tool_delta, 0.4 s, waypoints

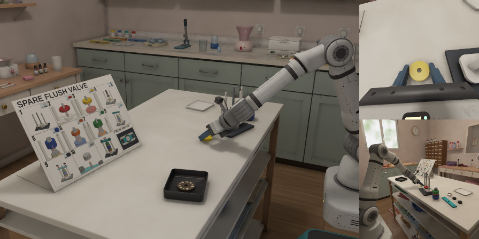R 110 579 1345, -53 67 52, 70 0 71, 49. Base. Camera 597, 0 35 93, 100 0 0

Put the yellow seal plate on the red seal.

R517501485500500500490 B500500500
